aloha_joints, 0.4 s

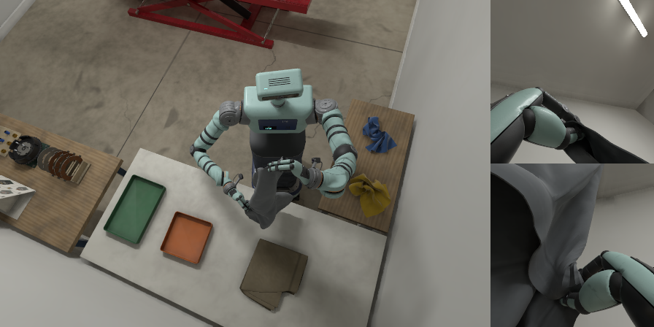R joints 24 46 -16 124 -161 17 -142, 513 -131 327, 65 66 -38, 40 12 91, 0, tips 11 34 104, 18 40 105, 3 40 105. L joints 112 35 -31 47 -37 57 115, 486 -22 802, -8 -98 -17, 2 17 -99, 0, tips 13 -36 104, 18 -41 105, 3 -37 105. Torso joints 269. Base. Camera 770 -8 1580, -35 -11 -93, -5 99 -10
[1.961, 0.602, -0.533, 0.823, -0.645, 1.001, 2.007, 0.00, 0.013, -0.036, 0.104, 0.018, -0.041, 0.105, 0.003, -0.037, 0.105, 0.425, 0.802, -0.281, 2.162, -2.813, 0.290, -2.484, 0.00, 0.011, 0.034, 0.104, 0.018, 0.040, 0.105, 0.003, 0.040, 0.105, 0.269, 0.000, 0.000, 0.000]

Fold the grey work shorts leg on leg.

[1.961, 0.603, -0.533, 0.823, -0.644, 1.000, 2.009, 0.00, 0.018, -0.068, 0.084, 0.015, -0.020, 0.092, 0.005, -0.027, 0.098, 0.425, 0.802, -0.281, 2.163, -2.814, 0.290, -2.484, 0.74, 0.013, 0.000, 0.104, 0.019, 0.076, 0.105, 0.003, 0.078, 0.105, 0.269, 0.000, 0.000, 0.000]
